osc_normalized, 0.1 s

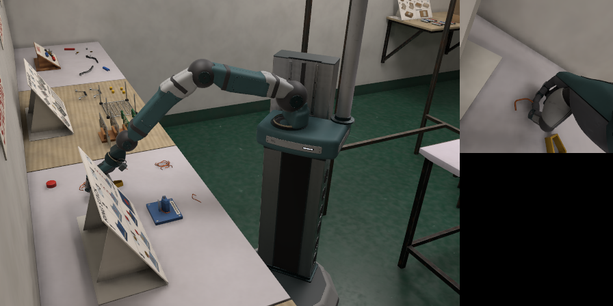R 504 -558 2, 8 5 -100, 50 -87 0, 0, tips 18 40 106, 20 52 108, 7 44 66. Base. Camera 1541 435 916, -80 -37 -47, -42 91 2

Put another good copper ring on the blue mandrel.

[-0.006, 0.019, 0.084, -0.020, -0.024, -0.001, 1.00, 0.000, 0.000, 0.000, 0.000, 0.000, 0.000, 0.000, 0.000, 0.000, 0.000, 0.000, 0.000]
